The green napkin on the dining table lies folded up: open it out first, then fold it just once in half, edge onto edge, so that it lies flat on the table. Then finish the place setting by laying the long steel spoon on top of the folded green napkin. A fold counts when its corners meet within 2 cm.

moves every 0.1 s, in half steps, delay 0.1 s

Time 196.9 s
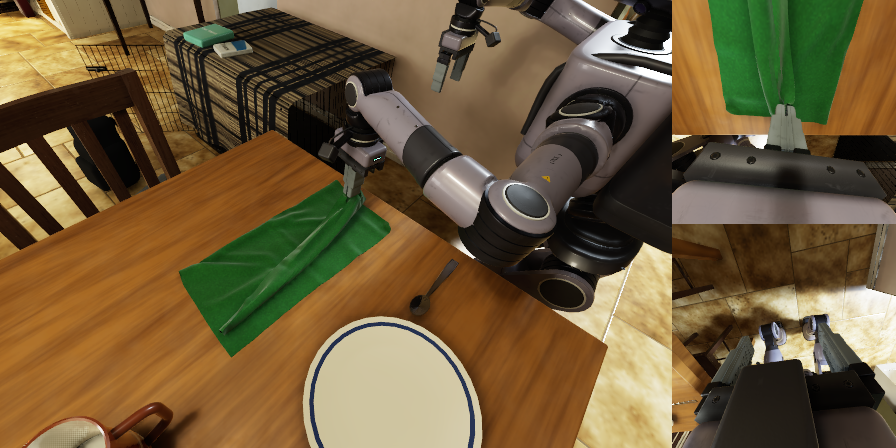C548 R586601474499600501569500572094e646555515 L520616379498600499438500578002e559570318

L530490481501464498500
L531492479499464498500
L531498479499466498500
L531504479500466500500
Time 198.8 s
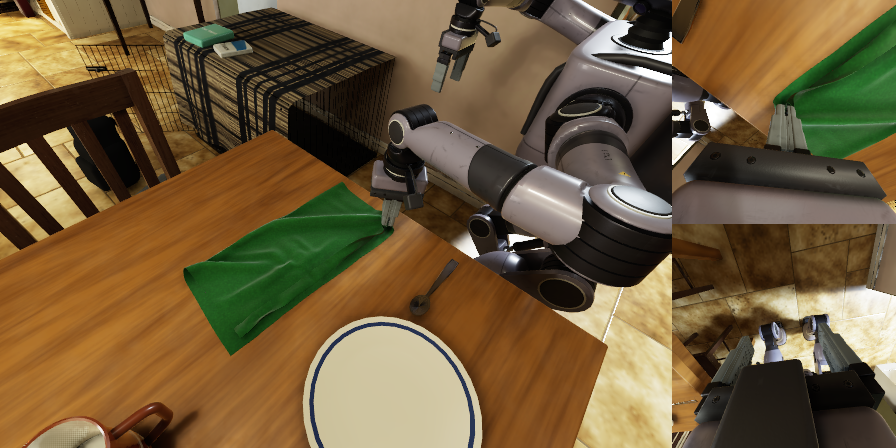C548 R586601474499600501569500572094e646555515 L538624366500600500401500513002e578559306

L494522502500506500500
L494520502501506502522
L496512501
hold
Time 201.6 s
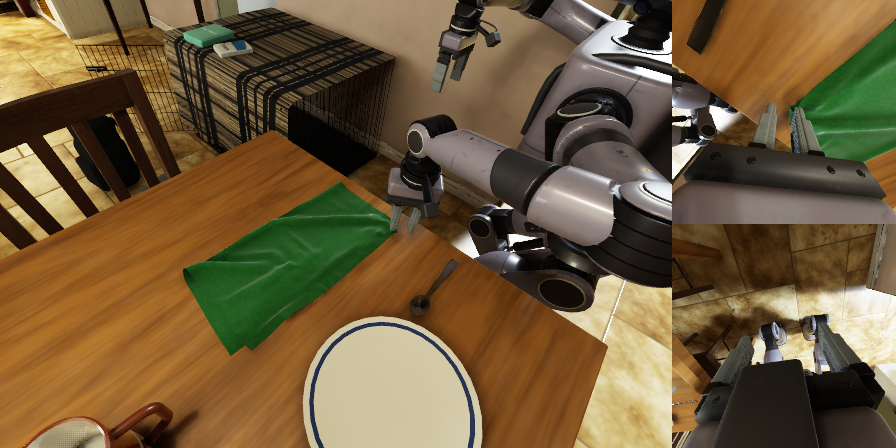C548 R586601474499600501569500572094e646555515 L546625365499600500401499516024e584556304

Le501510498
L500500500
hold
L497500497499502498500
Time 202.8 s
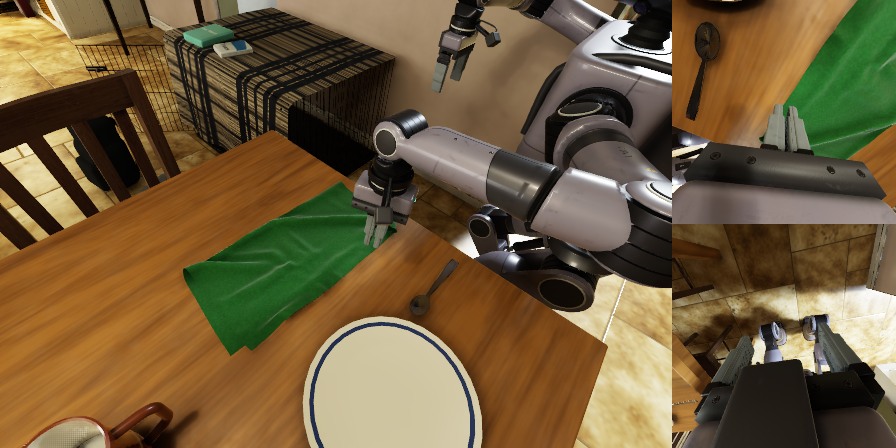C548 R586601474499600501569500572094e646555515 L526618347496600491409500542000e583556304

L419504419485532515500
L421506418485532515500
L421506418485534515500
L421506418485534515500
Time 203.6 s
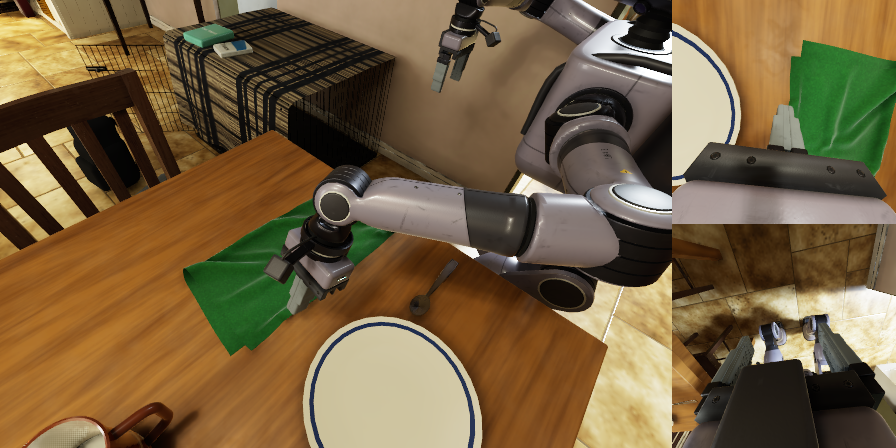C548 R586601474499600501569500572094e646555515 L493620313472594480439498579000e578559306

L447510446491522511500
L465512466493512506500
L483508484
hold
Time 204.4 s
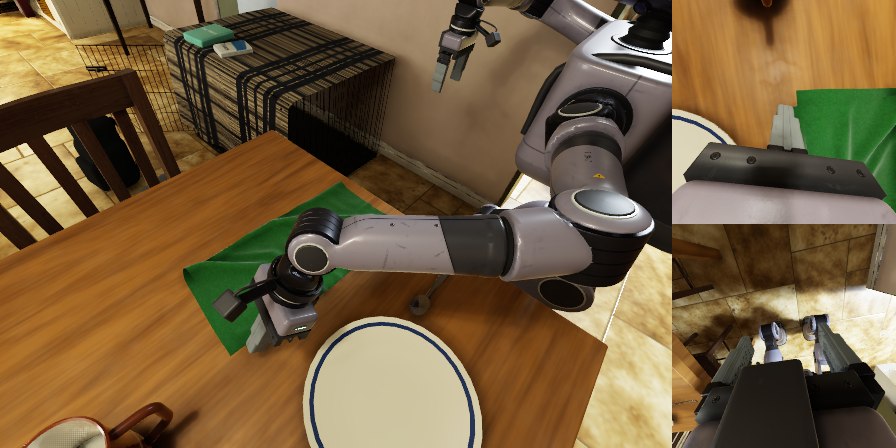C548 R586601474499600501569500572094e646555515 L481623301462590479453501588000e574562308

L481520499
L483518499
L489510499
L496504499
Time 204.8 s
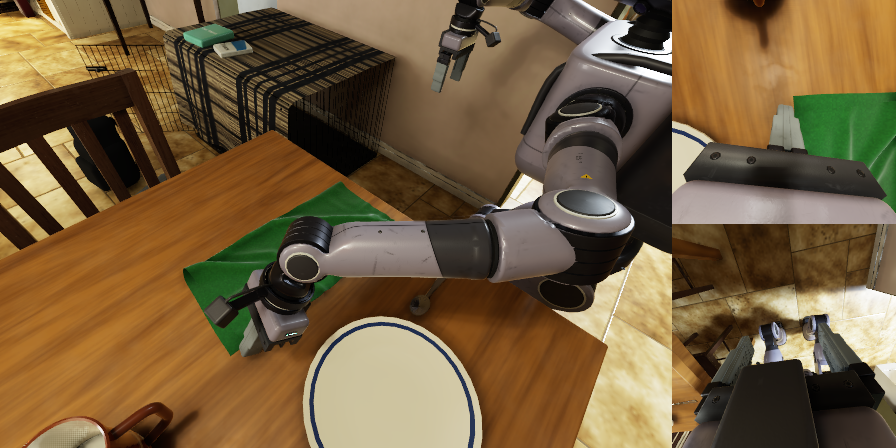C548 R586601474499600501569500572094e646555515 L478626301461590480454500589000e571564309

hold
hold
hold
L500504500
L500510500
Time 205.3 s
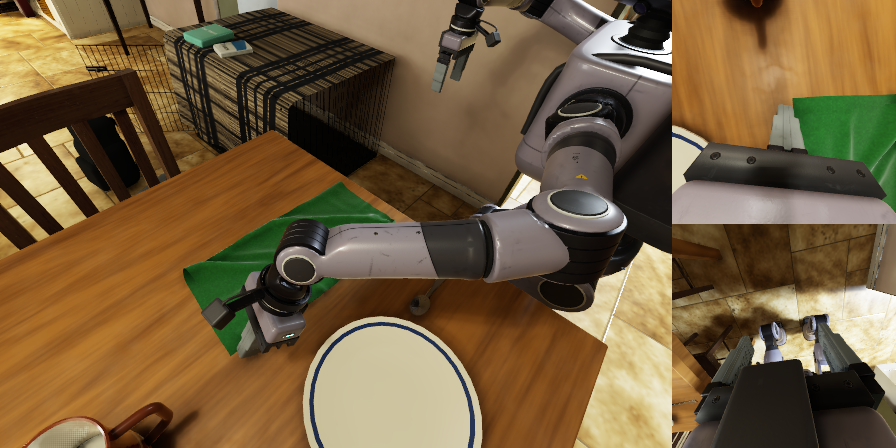C548 R586601474499600501569500572094e646555515 L477627301461590480454500589000e570564310

L500514500
L500512500
L500512500
L500500500
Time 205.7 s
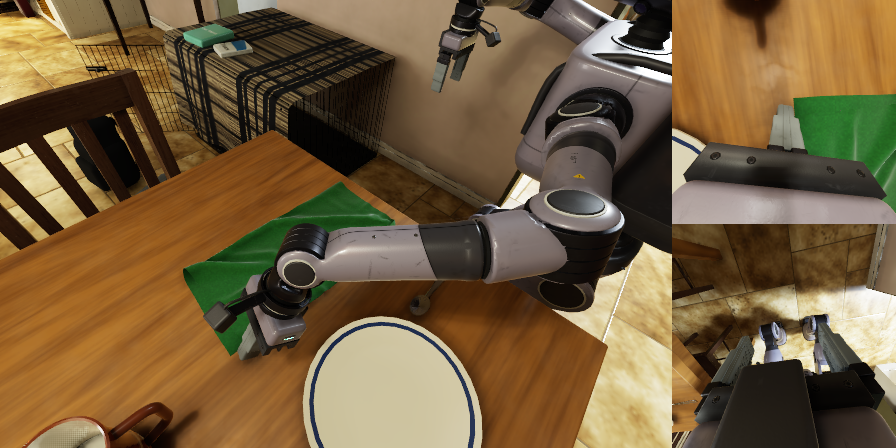C548 R586601474499600501569500572094e646555515 L477629300461590480454500589000e570565310

hold
hold
hold
hold
hold
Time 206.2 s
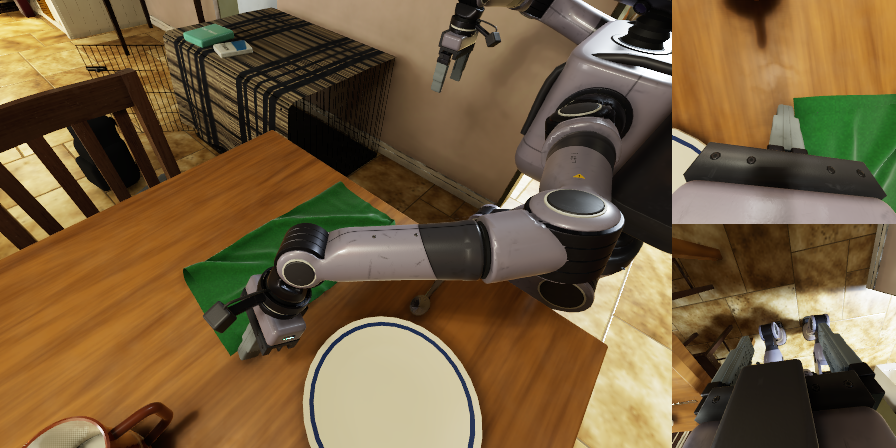C548 R586601474499600501569500572094e646555515 L477628300461590480454500589000e570565310

hold
L498502501
L491502496
L482502495
L476502494
L474502497
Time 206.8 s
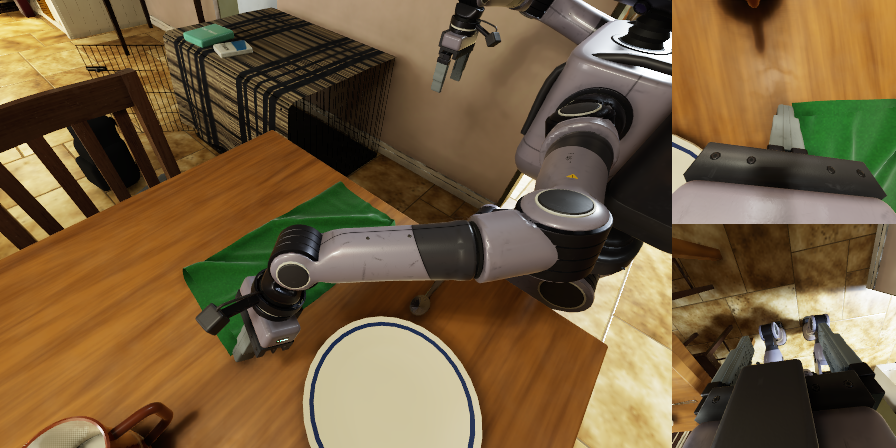C548 R586601474499600501569500572094e646555515 L475629300461590480454500589000e568566311

L483502499
hold
L498502501
hold
L500500500
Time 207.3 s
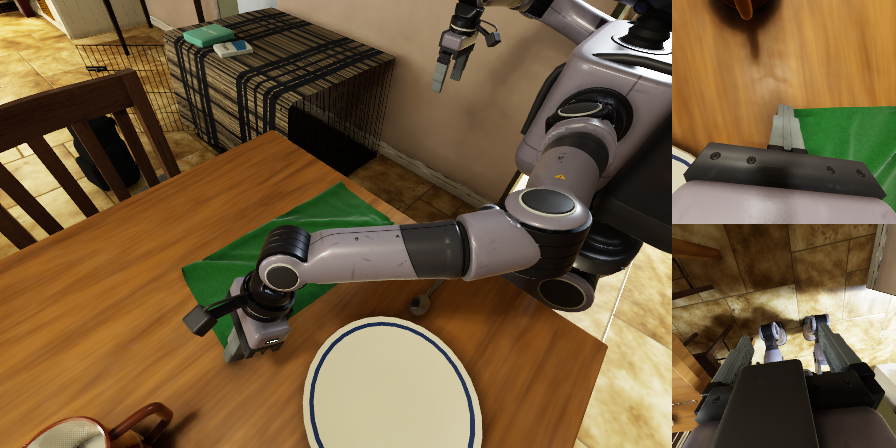C548 R586601474499600501569500572094e646555515 L472629300461590480454500589000e565567313

L500494500
L502486499
L506472498
L512466497
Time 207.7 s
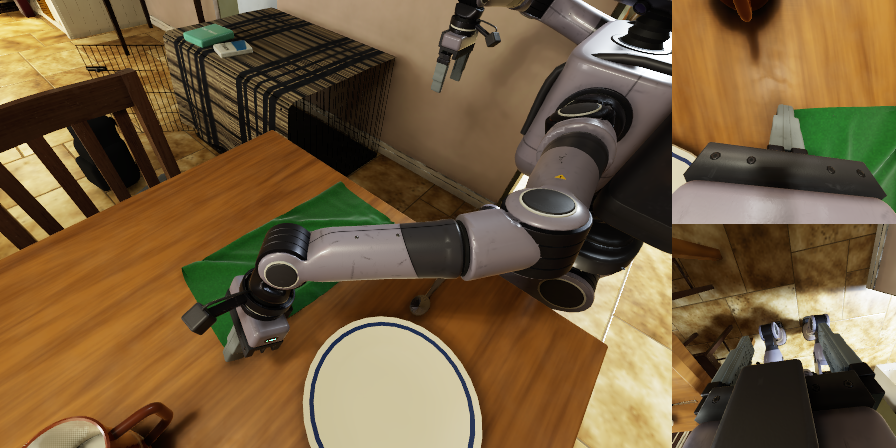C548 R586601474500600501569500572094e646555515 L472627300461590480454500589000e565567313

L510478497
hold
hold
L499516502
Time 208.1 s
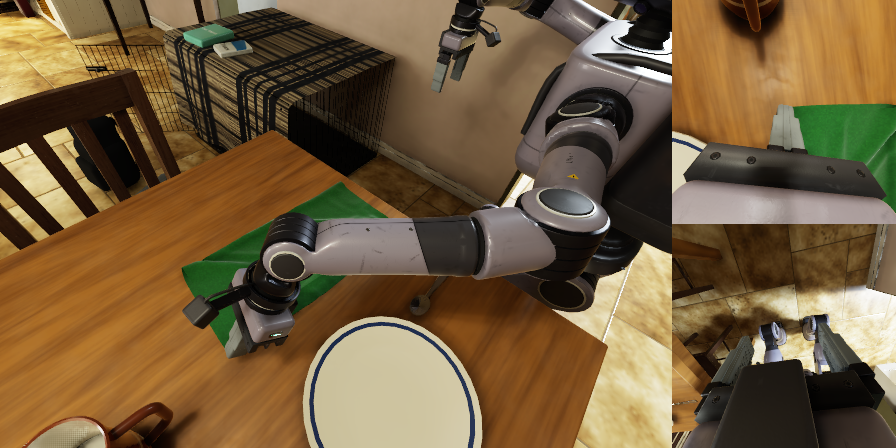C548 R586601474499600501569500572094e646555515 L474623299461590480454500589000e567566311

L501530504
L501526502
hold
hold
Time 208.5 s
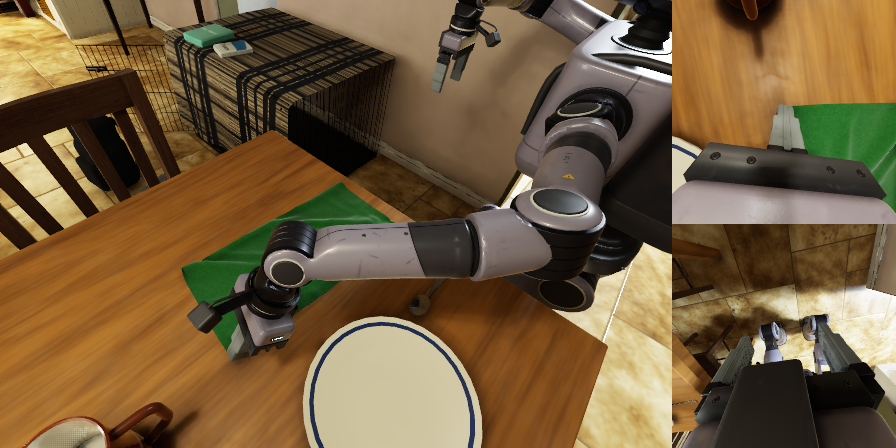C548 R586601474499600501569500572094e646555515 L474627300461590480454500589000e567566312

hold
L500502500
L500506500500498500500
L500512500
L500514500
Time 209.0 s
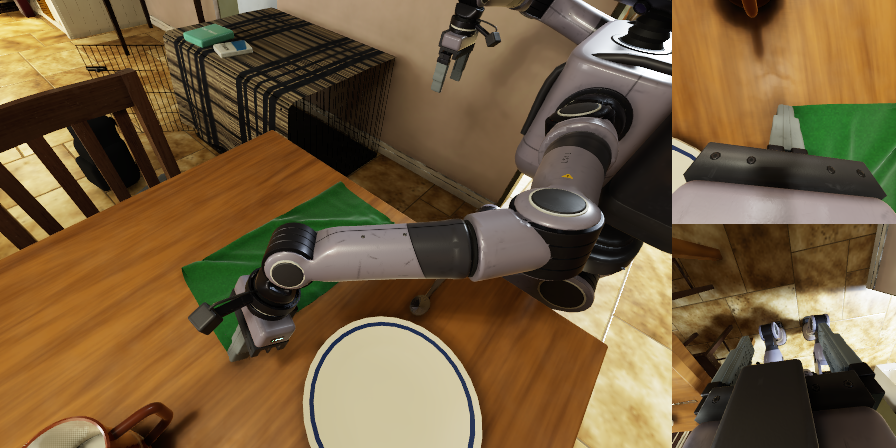C548 R586601474499600501569500572094e646555515 L474628300461590479453500588000e567566312

L500512500
L500500500
hold
hold
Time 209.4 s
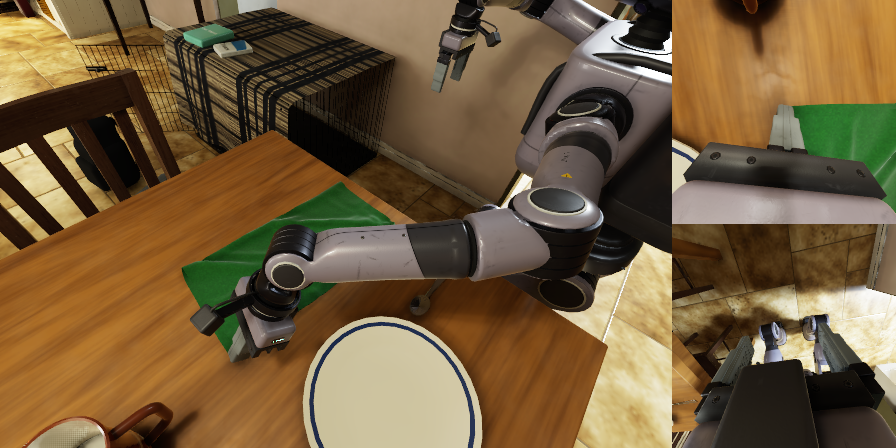C548 R586601474499600501569500572094e646555515 L474629300461590479453500588000e567566312

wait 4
L498502501
L495502497
L490502494
L488502493
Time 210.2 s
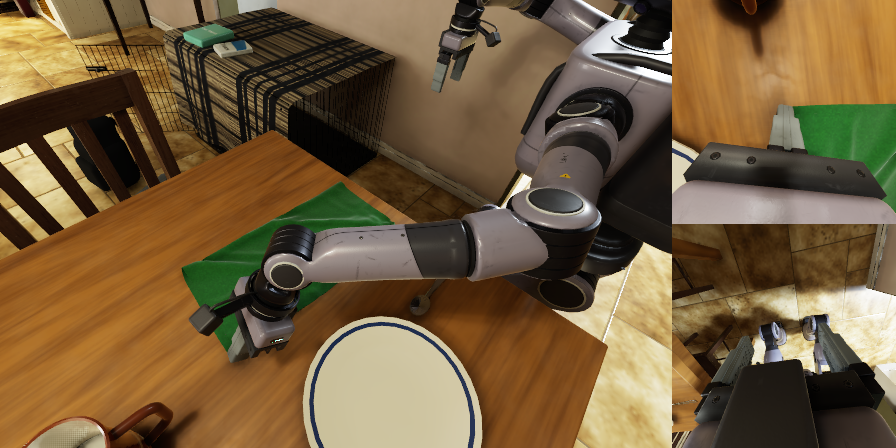C548 R586601474499600501569500572094e646555515 L473629299461590479453500588000e566567312

L488500495
L491494498
L496488499
L500490500
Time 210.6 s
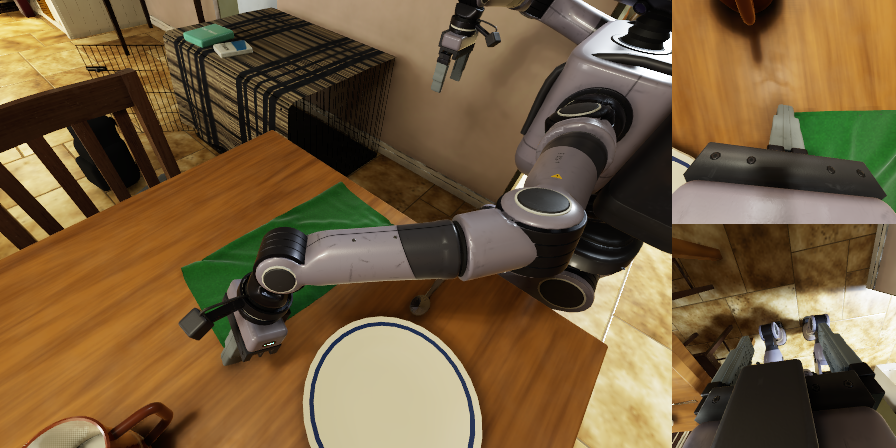C548 R586601474499600501569500572094e646555515 L471628298461590480453500588000e564568314

hold
hold
L505484503
L513470511
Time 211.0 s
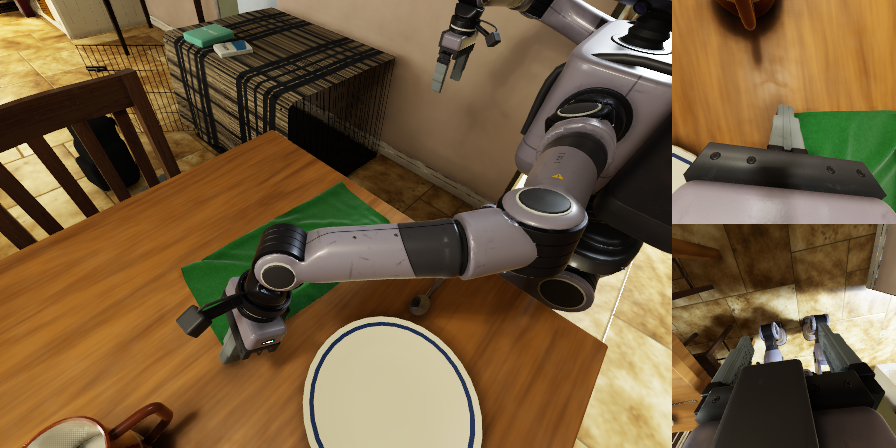C548 R586601474499600501569500572094e646555515 L471627298461590479453500588000e564568314

L537462529501492498500
L560464550505482495500
L571472561507476494500
L571482567509472493500e532482483
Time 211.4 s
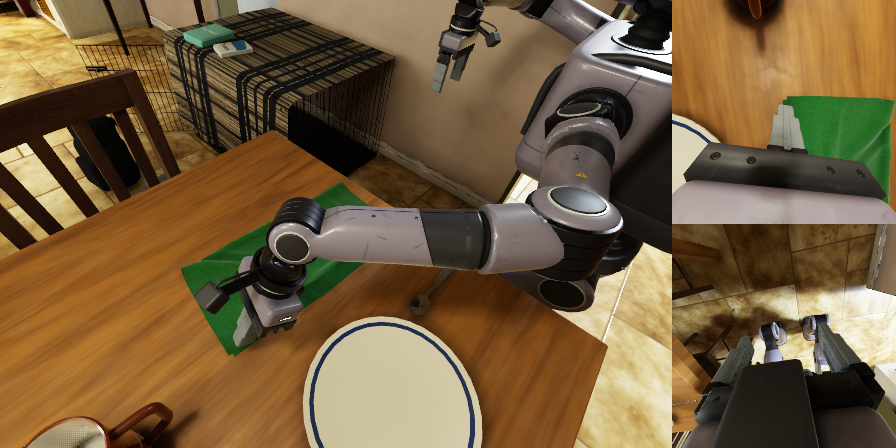C548 R586601474500600501569500572094e646555514 L478620304464591478448500586000e570563310

L565494569512470492500e521494488
L562500572514468492500
L562504572516468491500
L562506572516466489500
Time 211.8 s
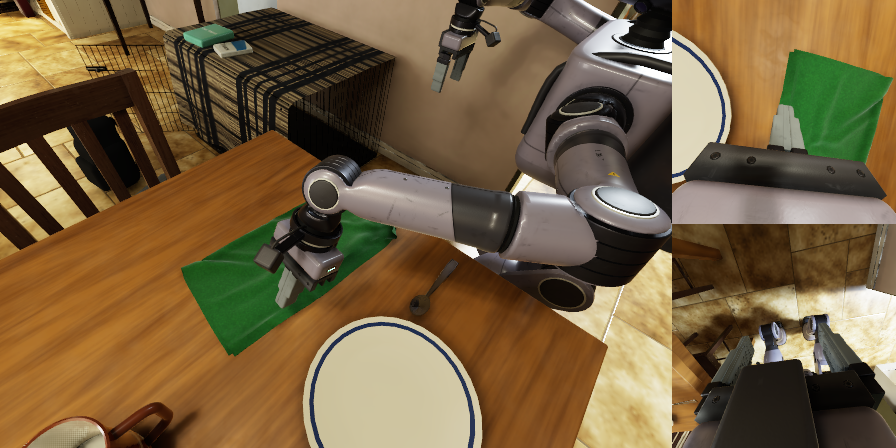C548 R586601474499600501569500572094e646555515 L492617318472594478431497573000e576560307

L562506572516466489500
L562506572514466492500
L562504572514468492500
L562504572516468491500
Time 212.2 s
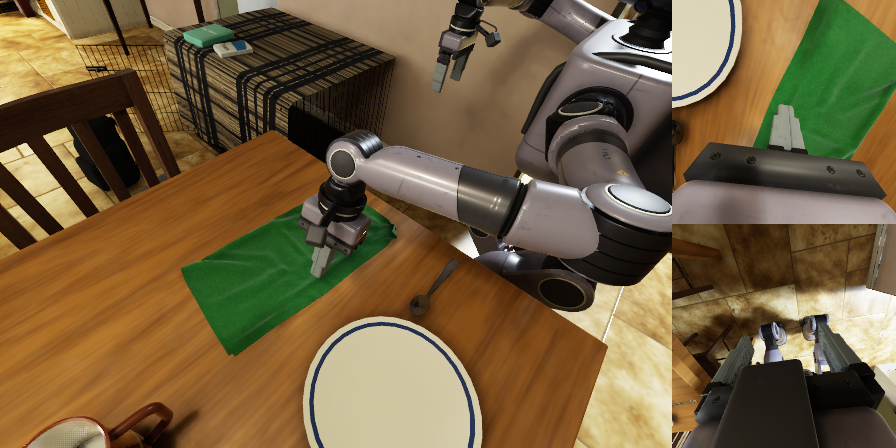C548 R586601474500600501569500572094e646555515 L505618333482597482416495554000e577559306

L562504572516466491500e498508501
L561502570514466492500
L560504572514468492500
L559504570516468491500
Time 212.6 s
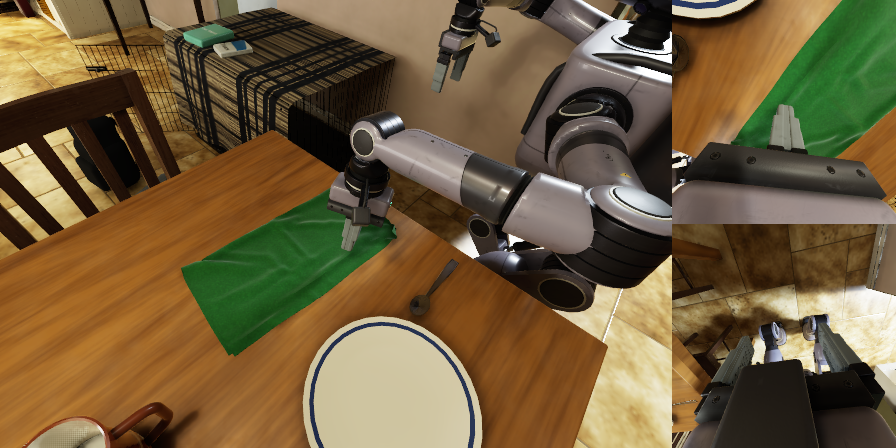C548 R586601474500600501569500572094e646555515 L518619348491599489405495531000e578560306

L559504569516468491500
L553504564514468492500
L540510547510478493500
L525514530505488496500
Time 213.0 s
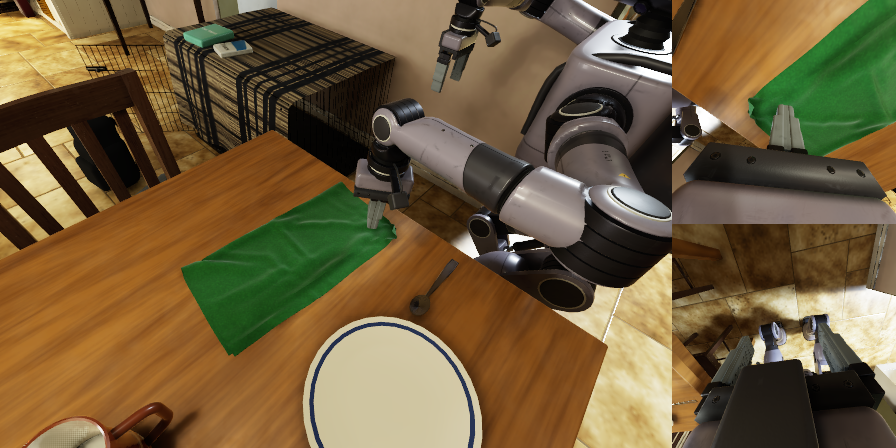C548 R586601474499600501569500572094e646555515 L530619362498600498400498508000e577560306

L513512515
hold
hold
hold
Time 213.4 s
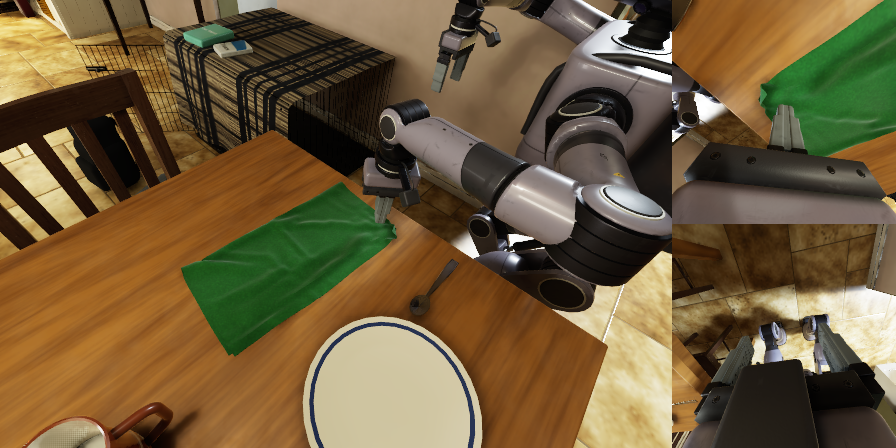C548 R586601474499600501569500572094e646555515 L534621366499600500400499503000e576560307

hold
hold
L499498498
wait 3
L502508493499498498500
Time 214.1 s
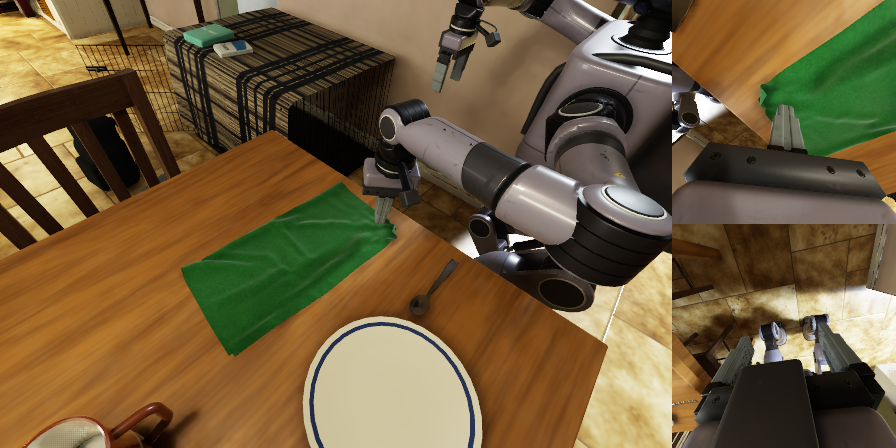C548 R586601474499600501569500572094e646555515 L534621366499600500400499503000e576560307

L507516488501496498500
L512524482502494499500e520500490
L517524481500494500500e521496492
L521516488
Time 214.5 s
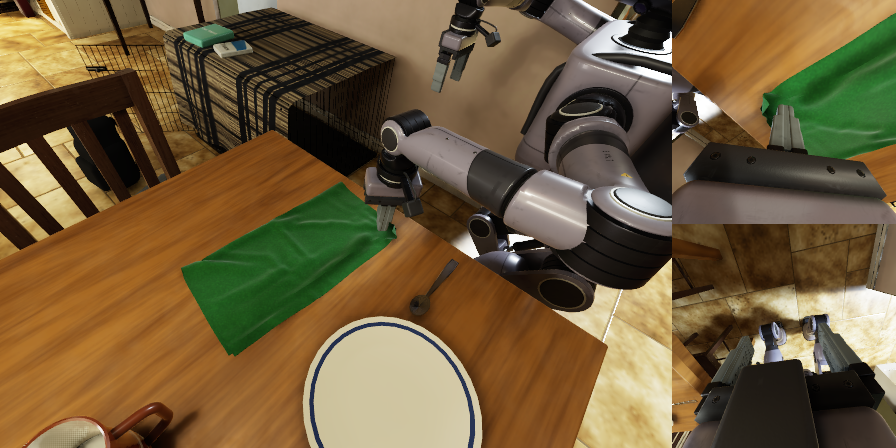C548 R586601474499600501569500572094e646555515 L536625363500600501400500500000e579560306

L526506495
L527502501
L525504501
L519508501
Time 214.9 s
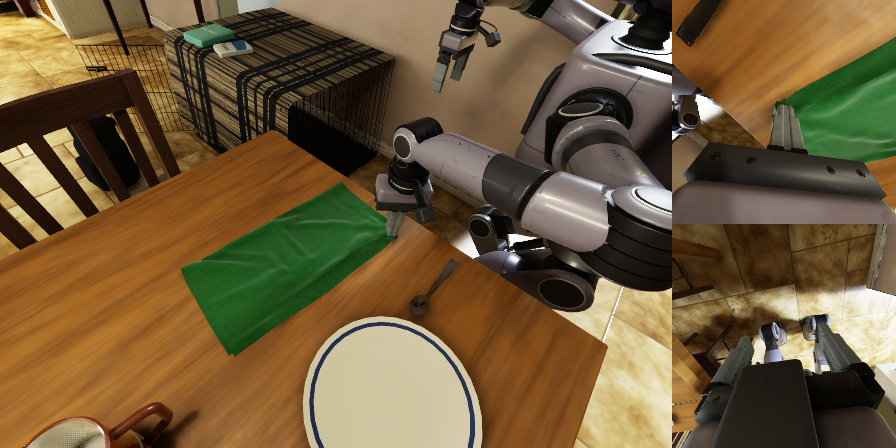C548 R586601474499600501569500572094e646555515 L541626362500600500400500499000e582558304

L515510502
L513512501
L510512499
L506508500
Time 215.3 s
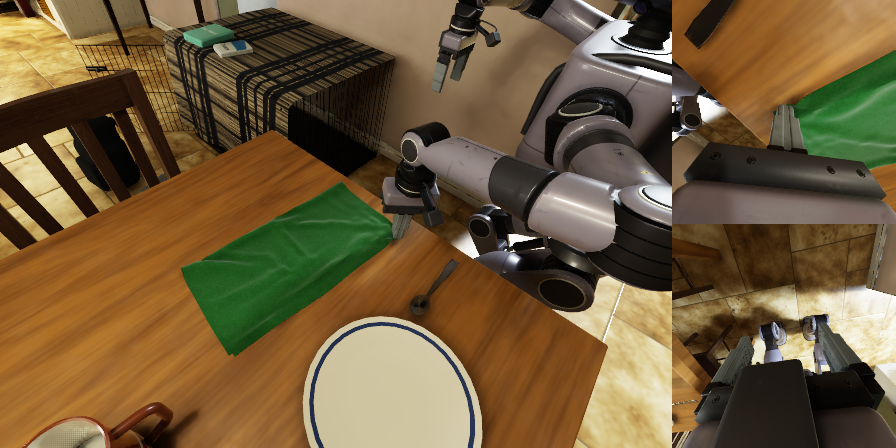C548 R586601474499600501569500572094e646555515 L544629362500600500400500499000e584557304

L502506501
hold
L502502499
hold
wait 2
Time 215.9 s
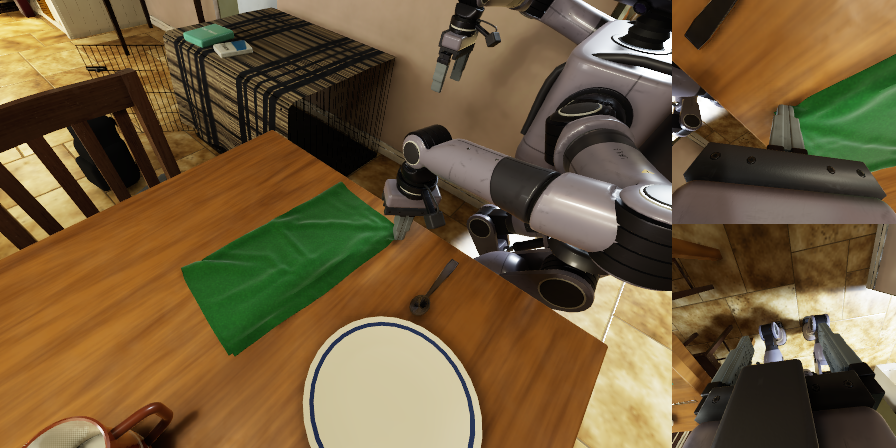C548 R586601474499600501569500572094e646555515 L545629362500600500400500499000e584557304

L500490500
L502476499
L503466495500504500500
L506464486500510500500
L511474472500522500500e537498490
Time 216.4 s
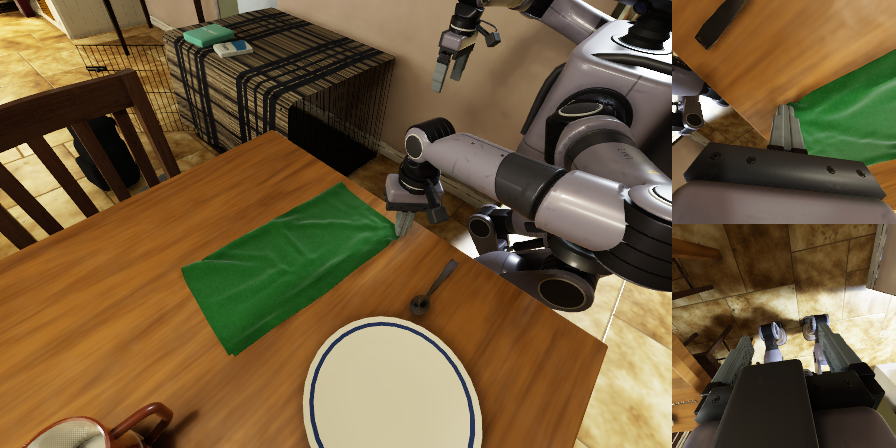C548 R586601474499600501569500572094e646555515 L545625362500600500400500500000e586556303

L514486463500530500500
L513494465500530500500
L511498472500522500500
hold
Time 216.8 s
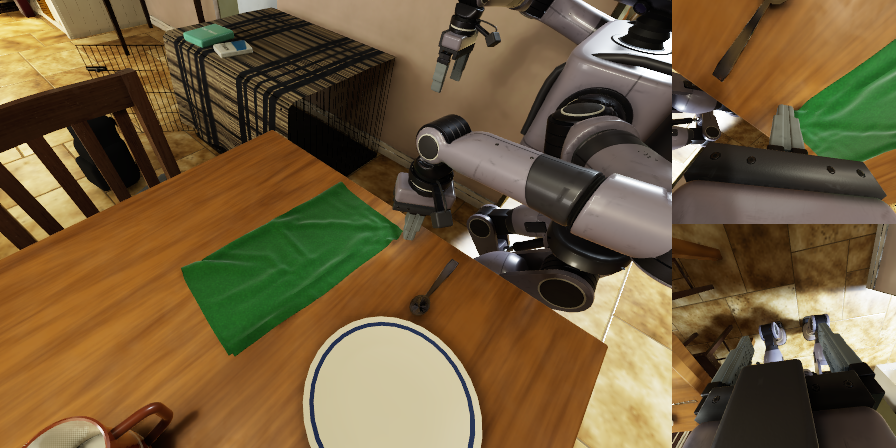C548 R586601474499600501569500572094e646555515 L547621355500600500402500518000e595555301

L501500496498504501500
hold
hold
L499502502500506500500
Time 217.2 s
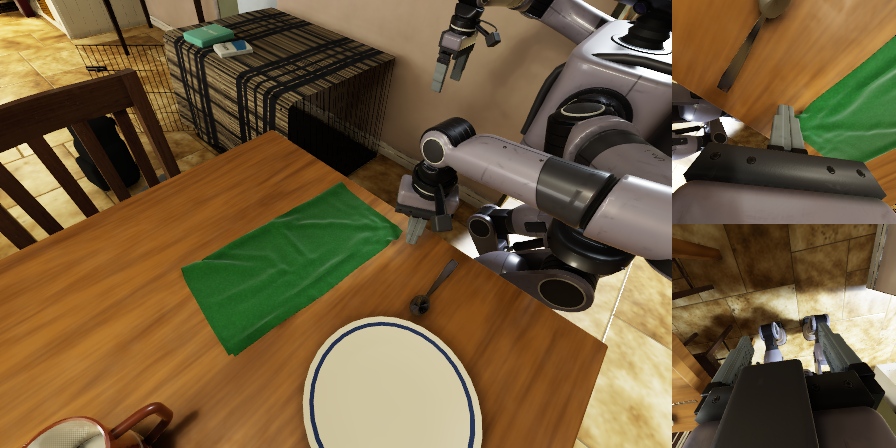C548 R586601474499600501569500572094e646555515 L548621353500600500403500523000e597555301

L498502507500516500500
L496504509499524498500
L497506511500530500500
L497506511500532500500
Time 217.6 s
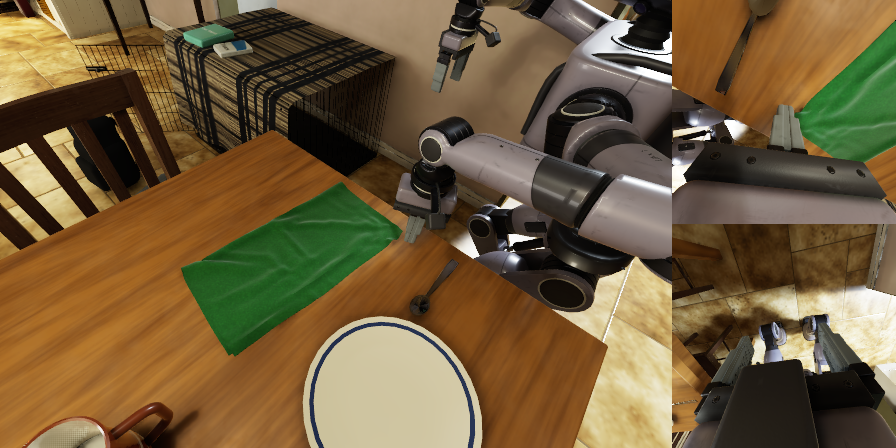C548 R586601474499600501569500572094e646555515 L548622354500600500406501533000e595555301

L497506513500532500500
L495506512500532500500
L497506511500532500500e486512502
L497508511500532500500
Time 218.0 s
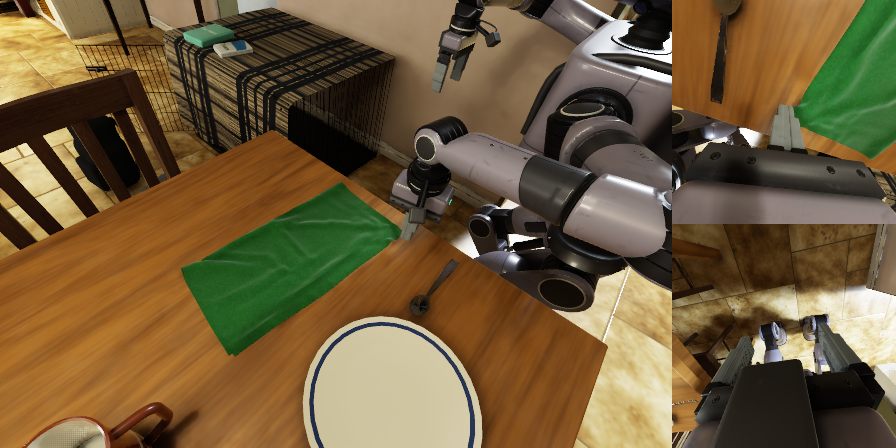C548 R586601474499600501569500572094e646555515 L547623357500600500416501554000e592556301

L497510511500530500500
L498516507500520500500
L499520504
L499520502500502500500
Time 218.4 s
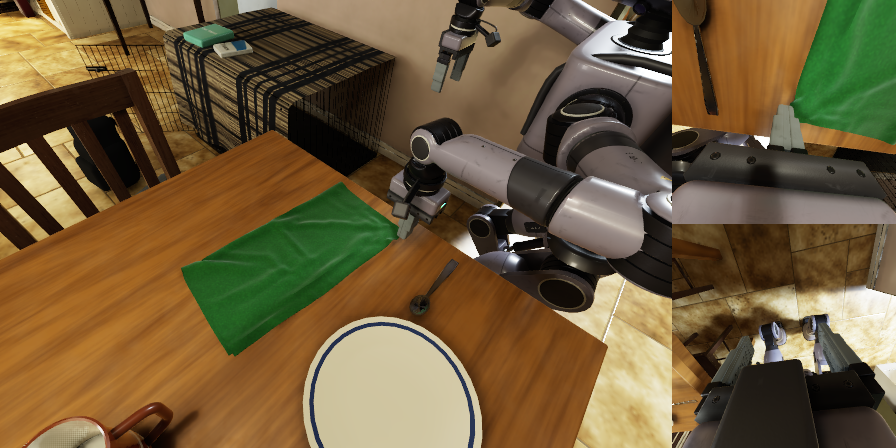C548 R586601474499600501569500572094e646555514 L546625359501600500429501570000e589558302

L501516502
L500508500
hold
hold
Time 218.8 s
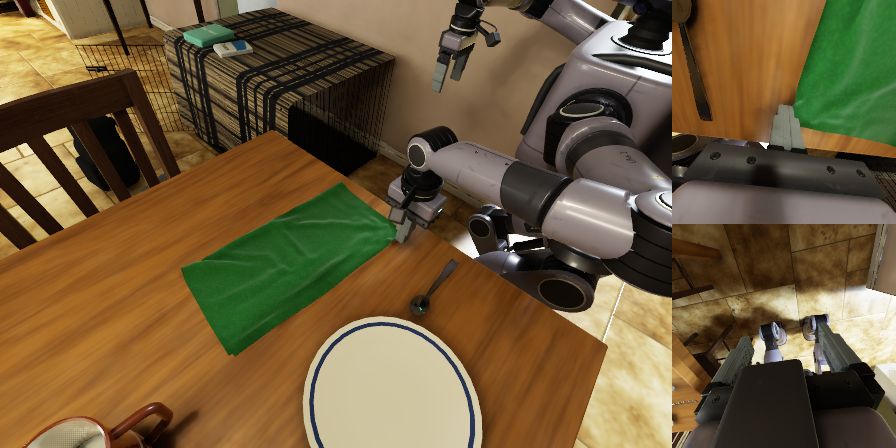C548 R586601474499600501569500572094e646555514 L546629359501600500429501571000e588558302

L500502500
L500506500
L500512500
L500512500
L500500500
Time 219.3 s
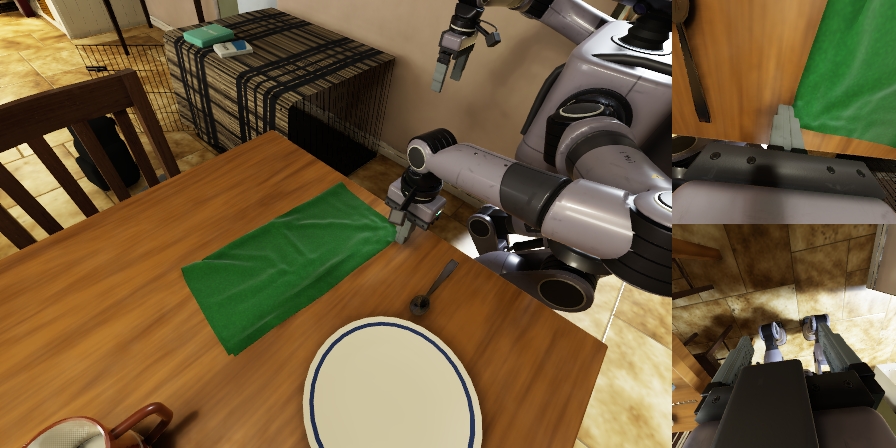C548 R586601474499600501569500572094e646555514 L546629359500600500429501571000e588557302

hold
hold
hold
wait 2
L497500505
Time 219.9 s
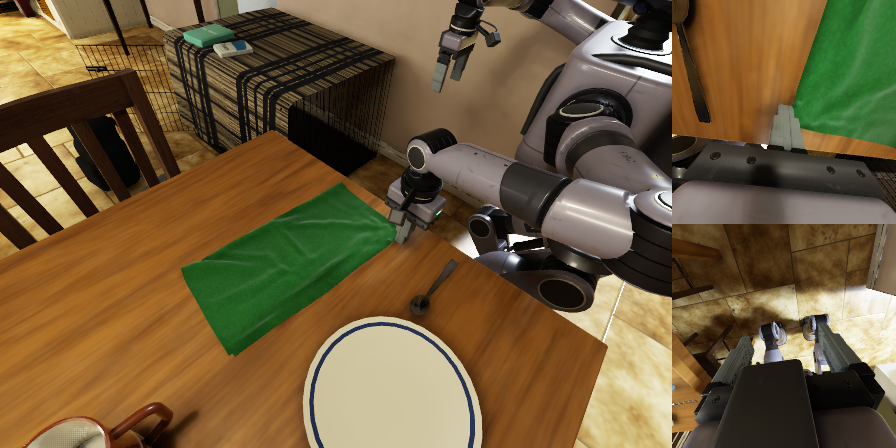C548 R586601474499600501569500572094e646555515 L546629359501600500429501571000e588557302

L494500508
L491500511
L493500510
L496492507
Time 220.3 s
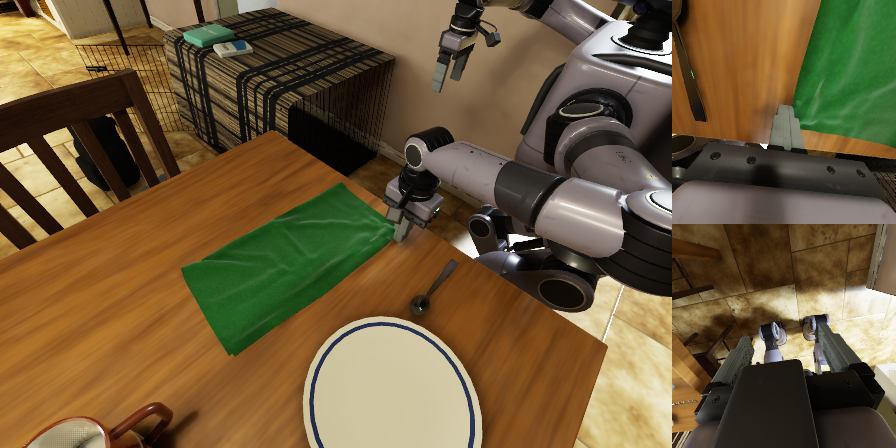C548 R586601474499600501569500572094e646555514 L545629361501600500429501571000e586558303

L499480502
L503470495
L506468490
L506478492
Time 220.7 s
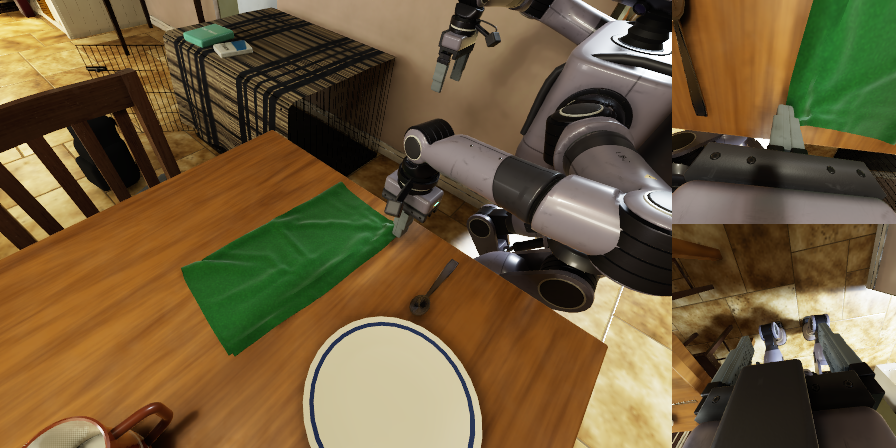C548 R586601474499600501569500572094e646555514 L545626361501600500429501571000e586558303

hold
hold
hold
L505496482500500500534
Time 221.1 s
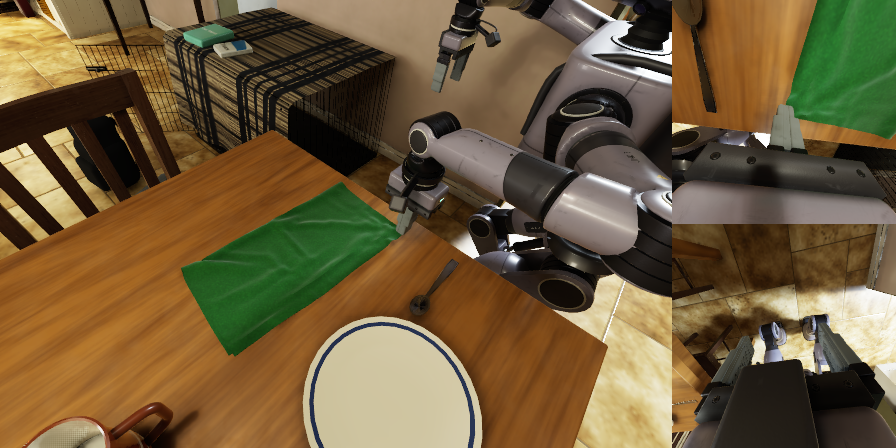C548 R586601474499600501569500572094e646555515 L546623360501600500429501571000e588557302

L511492464500498500500
L518490447
L524490437501496502500e578492488
L524492431e586496488
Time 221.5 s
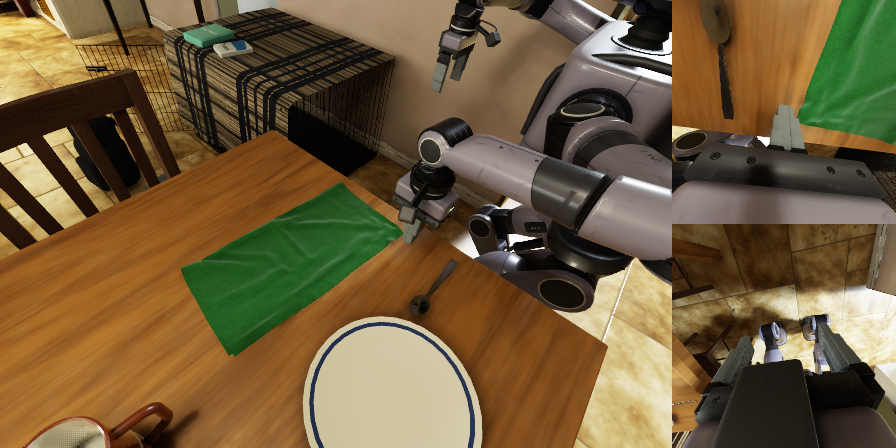C548 R586601474500600501569500572094e646555515 L548621352501600500429501570000e596555301

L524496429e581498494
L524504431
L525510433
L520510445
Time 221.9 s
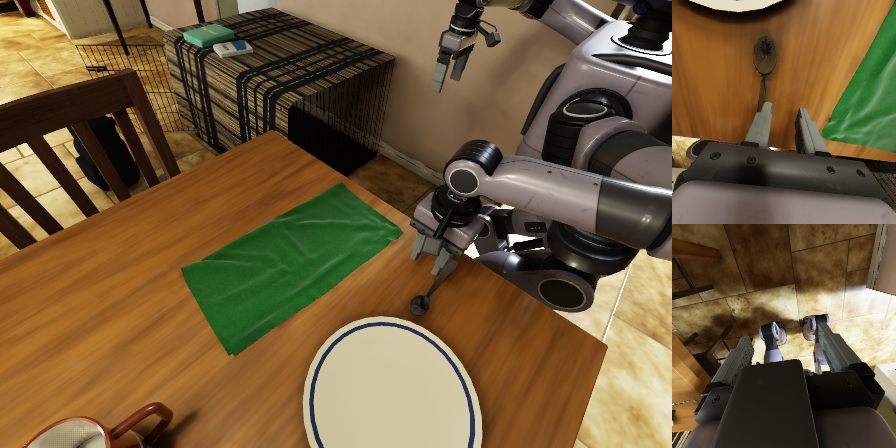C548 R586601474500600501569500572094e646555515 L554621338500600500428500569034e613555299

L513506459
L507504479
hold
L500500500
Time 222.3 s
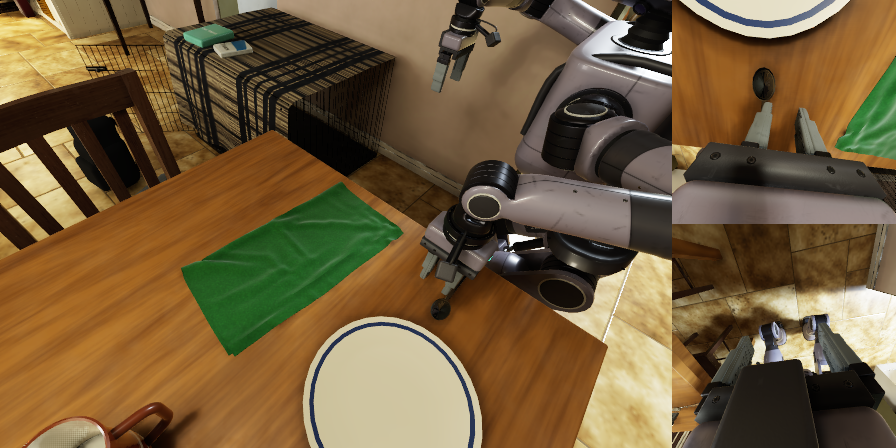C548 R586601474499600501569500572094e646555514 L556622330500600500428500569034e621554300

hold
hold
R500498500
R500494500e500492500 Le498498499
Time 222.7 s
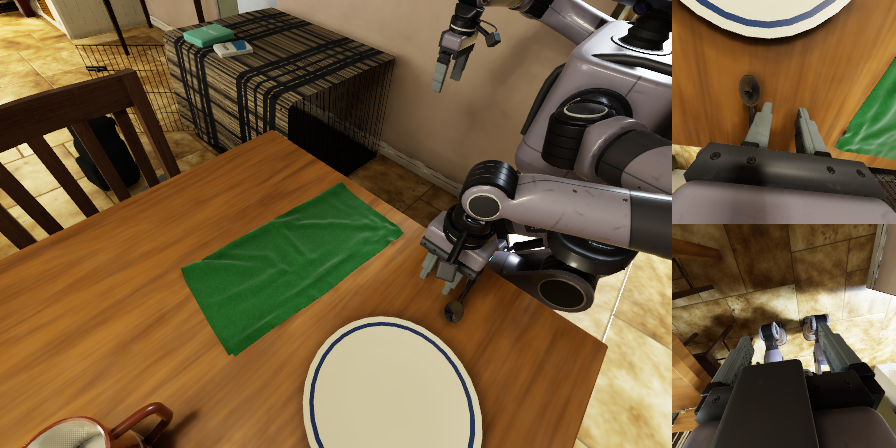C548 R586601474499600501569500572094e646555514 L556622330500600500428500569034e621554300

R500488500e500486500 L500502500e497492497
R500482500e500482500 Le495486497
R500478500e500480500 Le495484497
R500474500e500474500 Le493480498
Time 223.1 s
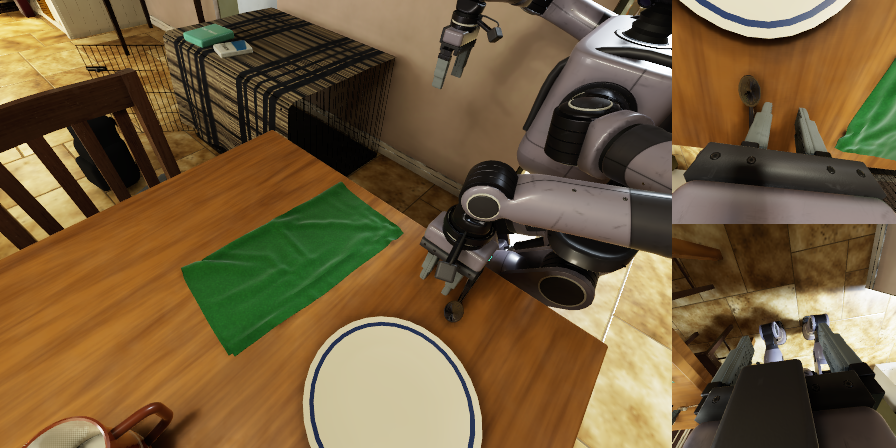C548 R586598474499600501569500573094e646553515 L556623330500600500428500569034e620553300

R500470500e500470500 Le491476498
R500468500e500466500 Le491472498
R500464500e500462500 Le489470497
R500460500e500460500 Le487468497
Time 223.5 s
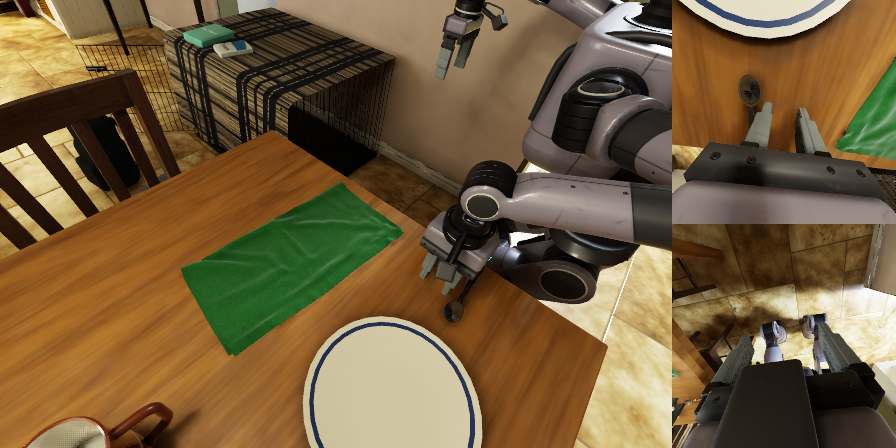C548 R586591474499600501569500572094e646546515 L556623330500600500428500569034e619548299

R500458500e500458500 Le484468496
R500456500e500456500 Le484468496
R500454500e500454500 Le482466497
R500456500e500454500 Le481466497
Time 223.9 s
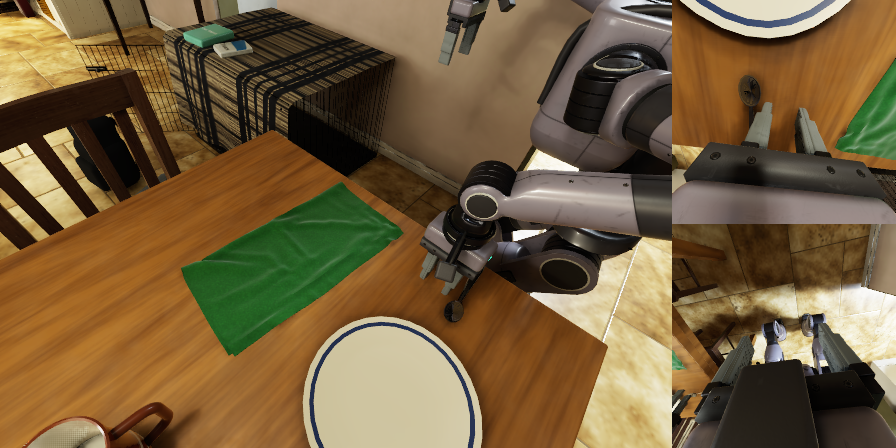C548 R586582474499600501569500572094e646537515 L556623330500600500428500569034e616541299

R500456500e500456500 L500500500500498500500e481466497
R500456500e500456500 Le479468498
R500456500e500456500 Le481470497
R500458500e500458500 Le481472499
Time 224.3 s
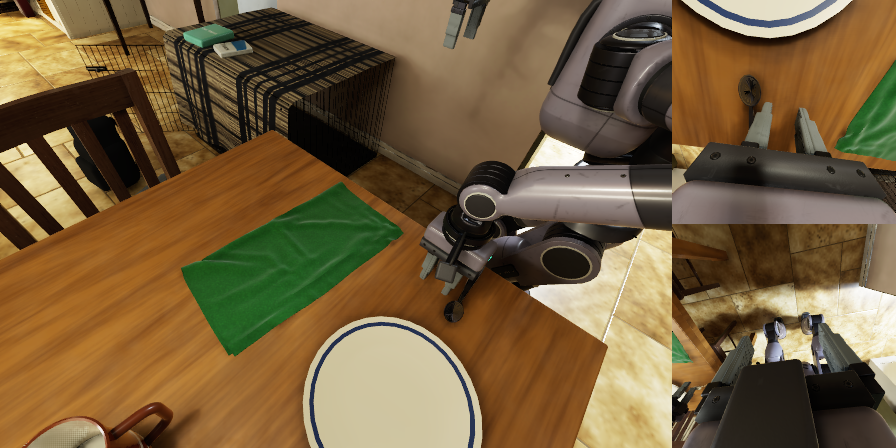C548 R586572474499600501569500572094e646528515 L556623330500600500427500568034e612534298

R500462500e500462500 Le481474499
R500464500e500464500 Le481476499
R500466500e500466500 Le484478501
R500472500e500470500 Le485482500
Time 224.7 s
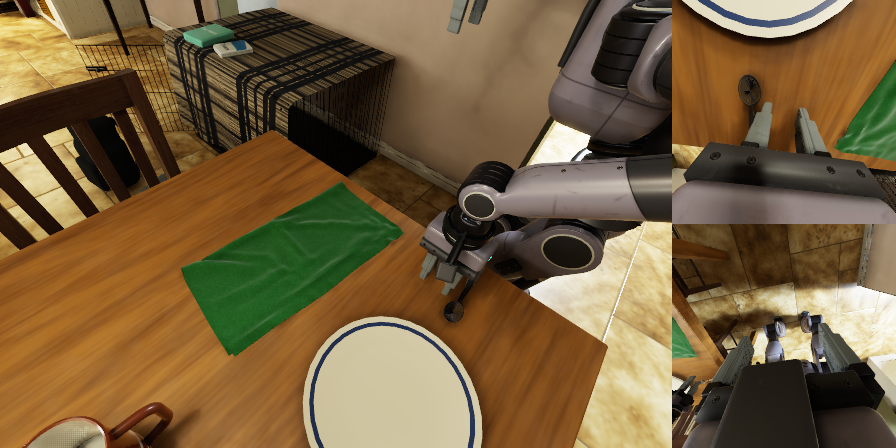C548 R586564474499600501569500572094e646519515 L556623330500600500427500569034e608528298

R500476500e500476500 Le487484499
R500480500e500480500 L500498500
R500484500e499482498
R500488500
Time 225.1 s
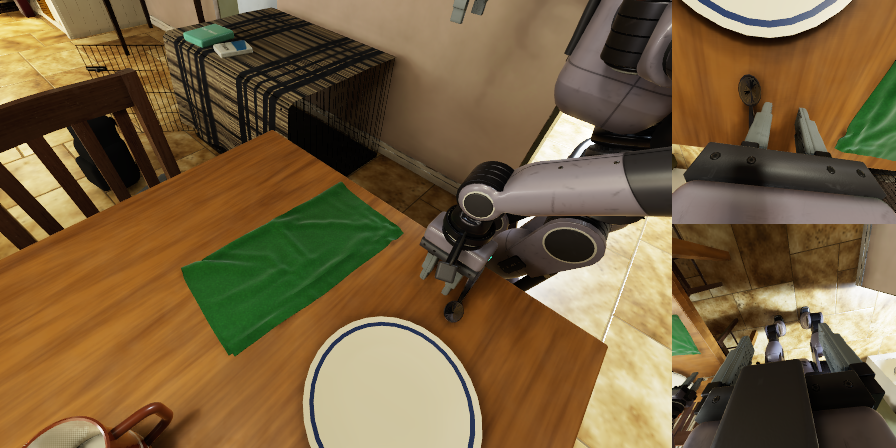C548 R586559474499600501569500572094e646514515 L556623330500600500427500569034e605525298

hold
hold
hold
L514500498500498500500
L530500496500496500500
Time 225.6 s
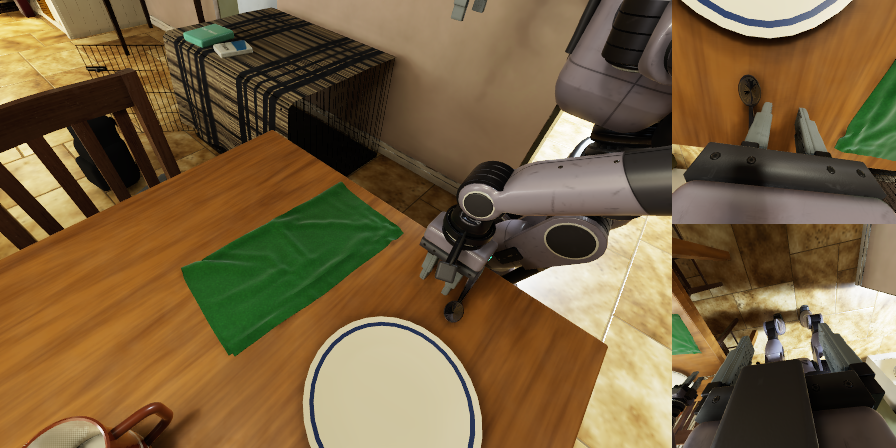C548 R586558474500600501569500572094e646513514 L556622330500600500427500569034e605524298

L545502491500492500500e523476502
L552504492500490500500e518464503
L550508492500492500500e508466506
L542514494500494500500e497472505
